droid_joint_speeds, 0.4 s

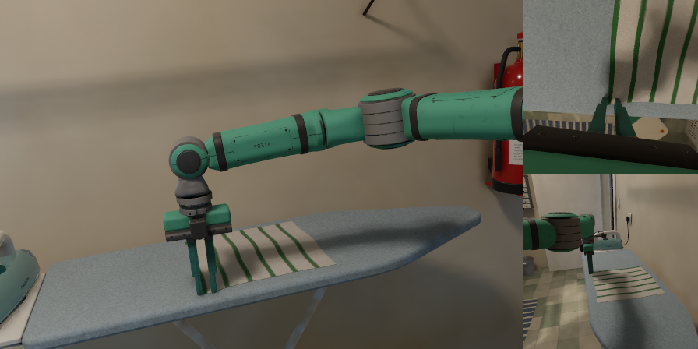R joints -61 86 -94 66 -93 85 -93, 36 728 893, 0 0 -100, 64 -77 0, 17. Camera -664 150 1354, 83 50 -25, 49 -87 -9

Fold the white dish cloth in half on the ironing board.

[0.04, 0.00, 0.00, 0.06, 0.01, 0.01, 0.01, 0.99]
